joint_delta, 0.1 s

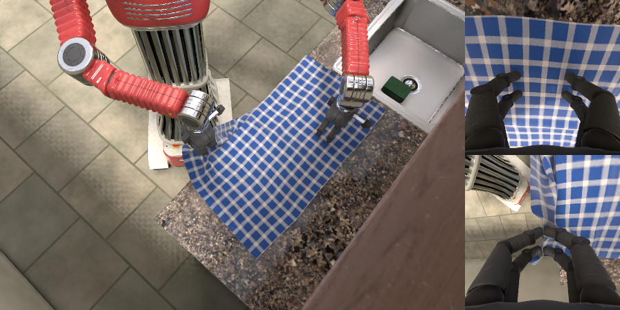R joints 83 -7 -79 59 78 -99 25, 527 101 996, -6 -5 -100, 77 64 -8, 0, tips 18 -5 144, 18 8 145, -18 7 145, -18 -8 146. L joints 43 67 -38 87 -108 95 -34, 478 527 937, 0 0 -100, 71 -71 0, 70, tips 18 43 146, 18 -43 146, -18 -43 147, -18 43 147. Torso joints 491. Camera 949 166 1990, -35 3 -93, 8 100 0

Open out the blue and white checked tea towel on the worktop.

R500500500500500500501500t500520488i500469481m500470482r500532479 L495499498498499494499501t500500500i500500500m500500500r500499500
